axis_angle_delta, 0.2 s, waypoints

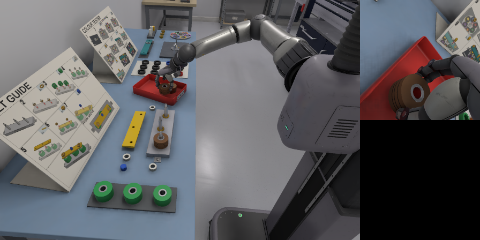R 502 -396 860, 0 0 -100, 94 -35 0, 44, tips 12 10 105, 20 67 106, 5 67 105, -8 36 47. Base. Camera 374 466 1396, 5 -77 -64, -100 -9 3

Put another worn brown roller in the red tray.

position: 0.0 -0.2 -2.6; rotation: -0.72 -0.53 -0.45 0.2; gripper: 2.9; thumb: 0.2 2.1 -0.4; index: -0.2 -1.0 -0.2; middle: 0.0 -1.2 -0.3; ring: 0.0 0.0 0.0
